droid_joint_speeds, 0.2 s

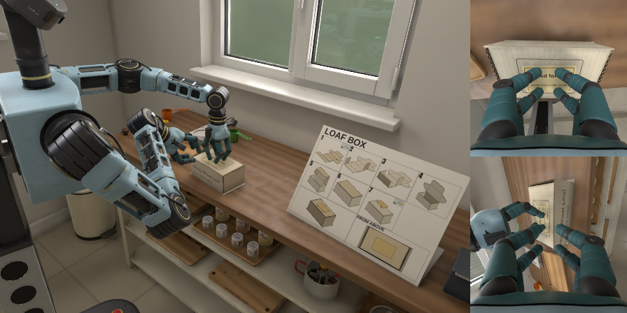R joints 33 8 -63 119 -8 -103 -123, 456 21 146, 73 3 -68, -68 -8 -73, 18, tips 18 -17 130, 19 17 131, -19 17 131, -19 -18 131. L joints 89 6 -103 55 99 -79 146, 562 33 93, -3 0 -100, 14 -99 0, 18, tips 19 17 131, 19 -18 131, -19 -16 131, -19 16 131. Torso joints 683. Base. Camera -47 -911 718, 52 71 -48, 81 -58 2

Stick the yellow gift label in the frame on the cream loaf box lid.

[0.00, 0.00, -0.01, 0.01, -0.01, -0.01, 0.00, 0.84, 0.000, 0.000, 0.000, 0.000, 0.000, 0.000, 0.000, 0.000, 0.000, 0.000, 0.000, 0.000, -0.06, 0.00, -0.02, 0.03, -0.04, 0.06, 0.03, 0.80, 0.000, 0.008, 0.000, 0.000, 0.000, 0.000, 0.000, 0.000, 0.000, 0.000, 0.000, 0.000, 0.001, 0.000, 0.000, 0.00]
